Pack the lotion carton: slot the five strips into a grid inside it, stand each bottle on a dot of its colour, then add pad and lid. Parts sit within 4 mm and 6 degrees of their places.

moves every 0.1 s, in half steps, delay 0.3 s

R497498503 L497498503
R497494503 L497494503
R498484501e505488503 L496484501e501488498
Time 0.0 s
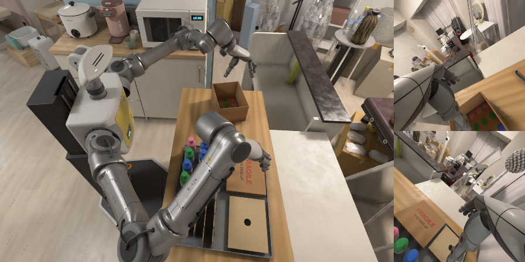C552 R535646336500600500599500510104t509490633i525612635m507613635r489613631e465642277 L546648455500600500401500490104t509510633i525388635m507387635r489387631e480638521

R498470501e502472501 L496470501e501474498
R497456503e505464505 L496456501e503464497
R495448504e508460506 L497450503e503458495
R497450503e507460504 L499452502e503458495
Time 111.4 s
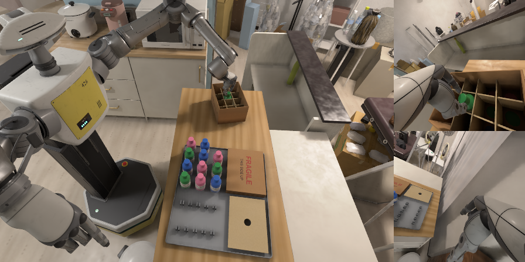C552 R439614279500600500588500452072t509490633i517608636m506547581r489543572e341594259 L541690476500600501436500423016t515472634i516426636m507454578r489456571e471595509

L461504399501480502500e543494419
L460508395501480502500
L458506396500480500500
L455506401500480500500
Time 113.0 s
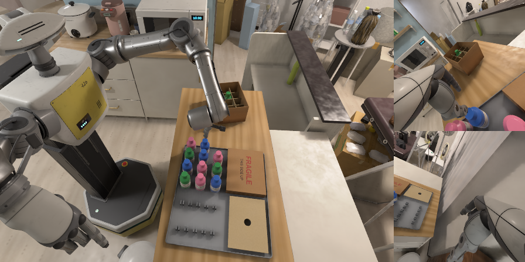C552 R439614278500600500588500452072t509490633i517608636m506547581r489543572e341594259 L509685398500600501481501402023t514477634i516422636m507453580r489456571e486598447

L499498502
L499498502
L499500502
L499504502
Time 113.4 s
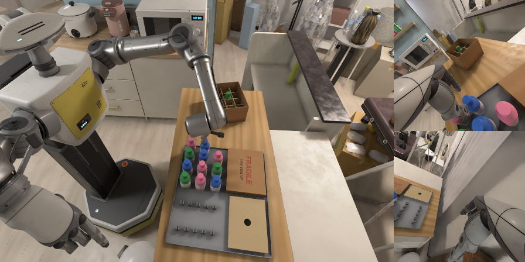C552 R439614278500600500588500452072t509490633i517608636m506547581r489543572e341594259 L507686393500600500484500401023t514477634i516422636m507453580r489456571e485600442

L499512502
L501522502500498500500
L501530502
L501526502
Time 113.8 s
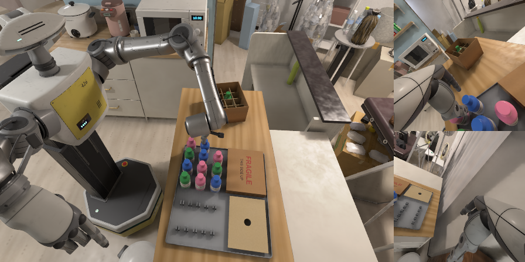C552 R439614278500600500588500452072t509490633i517608636m506547581r489543572e341594259 L507687393500600500483500401023t514477634i516422636m507453580r489456571e485600442

L499516502
hold
hold
L499500502
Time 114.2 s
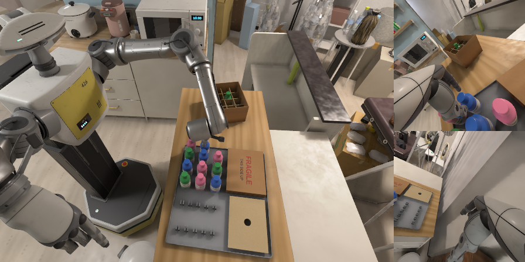C552 R439614278500600500588500452072t509490633i517608636m506547581r489543572e341594259 L507692393500600500484500401023t514477634i516422636m507453580r489456571e486604441

Lt501497500i500504500
Lt501495500i500505500
Li500506500
Lt501496501i500506500
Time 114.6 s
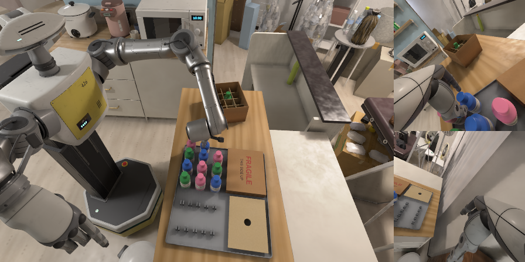C552 R439614278500600500588500452072t509490633i517608636m506547581r489543572e341594259 L507693393500600500484500401023t514477634i516422636m507453580r489456571e486605441

Lt501497501i500506500
Lt501496500i500506500
Lt501495500i500506500
L499498502t500498499i500502499
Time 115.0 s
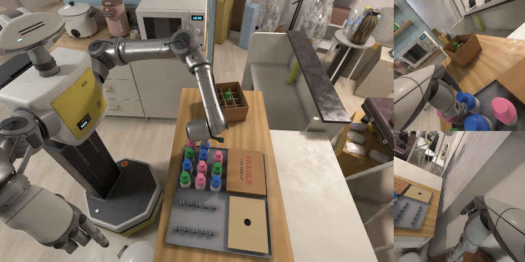C552 R439614278500600500588500452072t509490633i517608636m506547581r489543572e341594259 L507693393500600500484500401014t515471634i517428636m507453580r489456571e486605441

Lt501493499i501507498m500500499r500500499
Lt501488497i502512496m500500497r500500497
Lt501484495i502515495
Lt501485495i502515495m500500497r500500497
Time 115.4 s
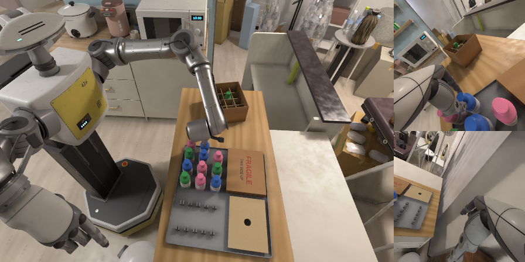C552 R439614278500600500588500452072t509490633i517608636m506547581r489543572e341594259 L507693393500600500484500401011t515470635i516431636m507453580r489456571e486605441

Lt501485495i502516495m500500497r500500497
Lt501485496m500500497r500500497
Lt501485496m500500497r500500497
Lt501485496m500500497r500499497
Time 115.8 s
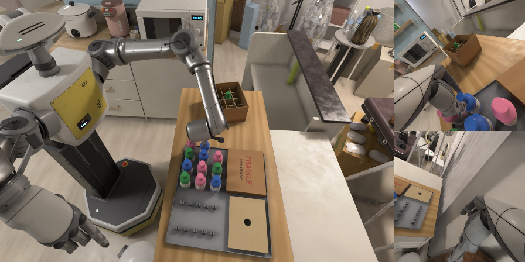C552 R439614278500600500588500452072t509490633i517608636m506547581r489543572e341594259 L507693393500600500484500401010t515468634i516432635m507453577r489456568e486605441

Lt501484496m500500497r500499497
Lt501484496m500500497r500499497
Lt501484496m500500497r500499497
L499496504t501484496m500500497
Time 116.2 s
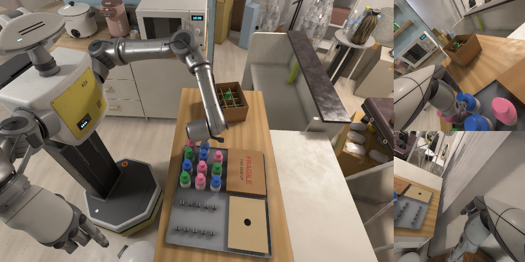C552 R439614278500600500588500452072t509490633i517608636m506547581r489543572e341594259 L507693393500600500484500401010t515469634i516433635m507452573r489456564e486605441

Lt501485496m500499497r500499499
Lt501485496r500499499
Lt501484496
Lt501484495
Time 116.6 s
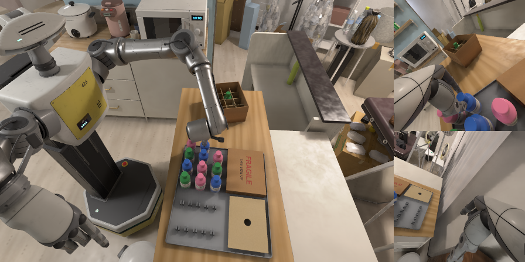C552 R439614278500600500588500452072t509490633i517608636m506547581r489543572e341594259 L507693393500600500484500401010t515469634i516433635m507452569r489454561e486605441

L499496502t501484495
L499484502t501485496
L499466502t501485496
L497438503t501485496
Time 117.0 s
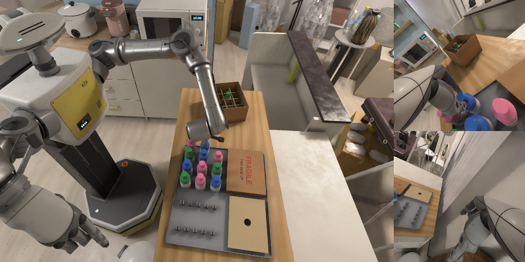C552 R439614278500600500588500452072t509490633i517608636m506547581r489543572e341594259 L507693393500600500484500401010t515468634i516433635m507451568r489454560e486604441

L497412505t501485496
L498398507t501485496e478428504
L499396513t501485496e472420504
L509408537t501485496e477432529
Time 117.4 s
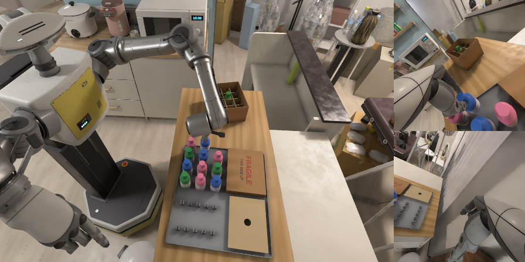C552 R439614278500600500588500452072t509490633i517608636m506547581r489543572e341594259 L507683393500600500484500401010t515469634i516433635m507451568r489454560e485600442

L515432568500500500500t501485496e479440550
L523462593t500485496e483456565
L524486605t500485496e491480577
L525498609t500485496e495494583
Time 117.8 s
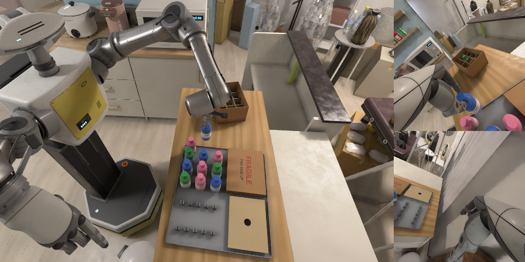C552 R439614278500600500588500452072t509490633i517608636m506547581r489543572e341594259 L508663398500600500484500401010t515469634i516433635m507451568r489454560e480584447

L524500607t500484496e492496579
L524498607t500484496
L524498607t500484496
L524498607t500485495
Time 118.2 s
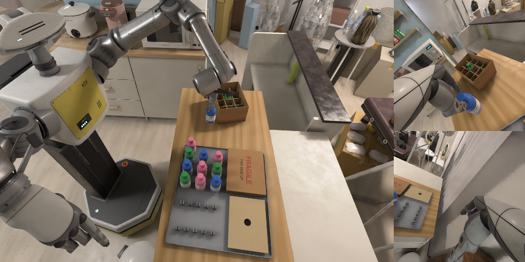C552 R439614279500600500588500452072t509490633i517608636m506547581r489543572e341594259 L514660421500600499484499401010t515469634i516433635m507451568r489454560e477577465

L525500609t500485495
L524500607t500485495
L524500605t500485496
L523500602t500485496
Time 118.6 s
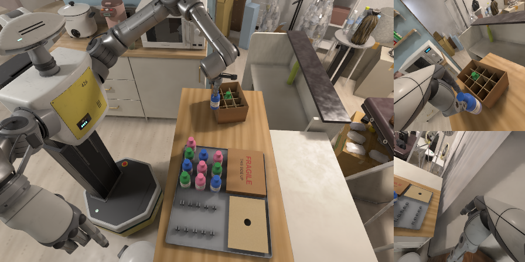C552 R439614278500600500588500452072t509490633i517608636m506547581r489543572e341594259 L520660444500600499484499401010t515469634i516433635m507451568r489454560e474577484

L520500592t500485496
L513498567t500484496
L508498541t500484496
L503496518t500484496
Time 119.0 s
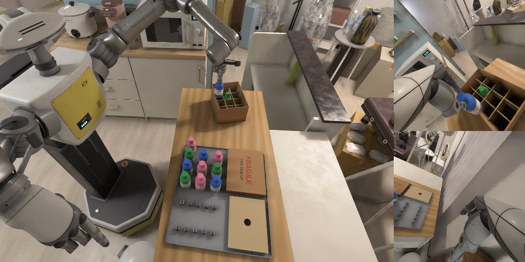C552 R439614279500600500588500452072t509490633i517608636m506547581r489543572e341594259 L526661466500600499484499401010t515469634i516433635m507451568r489454560e469580500

Lt500484496
Lt500485496
L498498501t500485496
Lt500484495
